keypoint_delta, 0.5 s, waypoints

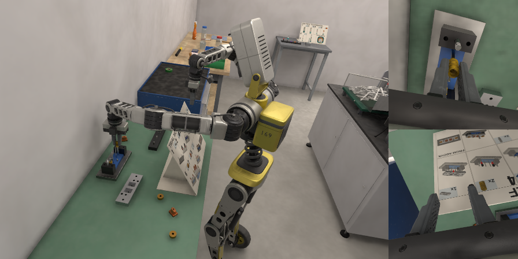R 49 608 1201, 0 100 0, -14 0 -99, 44. L -317 801 1039, 0 100 0, 99 0 -14, 15. Base. Camera 910, 5 55 83, 100 -9 0

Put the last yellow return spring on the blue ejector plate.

R500500500 L500532499486500502515500499 B500500500
